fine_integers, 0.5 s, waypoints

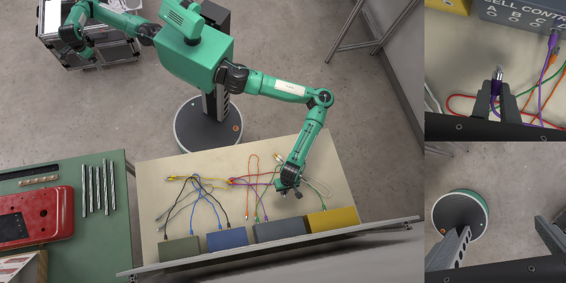R 347 -433 375, 0 0 -100, 0 -100 0, 110. L 351 703 147, 18 17 -97, 71 -71 1, 13. Base. Camera 729 568 1546, -28 -21 -94, -53 85 -3
34688,-43305,37482,-31402,-22,2,11000,35119,70260,14682,-28004,-11584,-3564,1341,0,0,0

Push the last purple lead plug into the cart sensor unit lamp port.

34721,-43384,37495,-31398,-15,-6,11000,32595,79724,11214,-27722,-12120,-3558,0,0,-32,-6
